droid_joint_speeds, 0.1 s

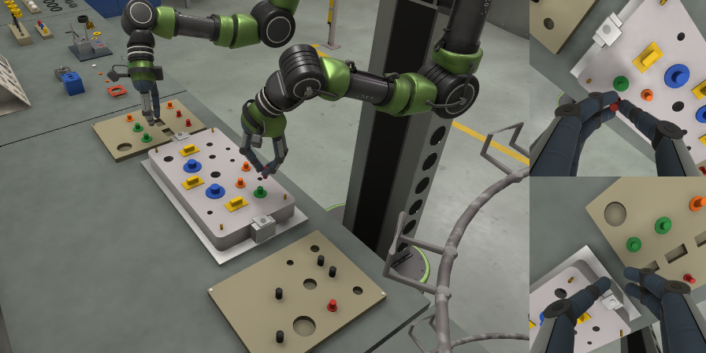R joints 13 13 93 39 -93 111, 562 -262 93, 0 1 -100, -46 -89 0, 16, tips 0 -17 146, 12 16 146, -12 16 147. L joints -14 -6 117 22 -78 147, 450 87 109, 0 1 -100, 65 -76 0, 0, tips 0 9 146, 12 -8 147, -12 -9 147. Torso joints 692. Base. Camera 849 680 668, -43 -64 -64, -83 56 0

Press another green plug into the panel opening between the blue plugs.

[0.11, 0.02, -0.23, -0.05, 0.33, 0.10, 0.87, 0.000, 0.000, 0.000, 0.000, 0.000, 0.000, 0.000, 0.000, 0.000, -0.28, 0.01, -0.02, -0.16, 0.09, 0.25, 1.00, 0.000, 0.000, 0.000, 0.000, 0.000, 0.000, 0.000, 0.000, 0.000, 0.000, 0.000, 0.000, 0.00]
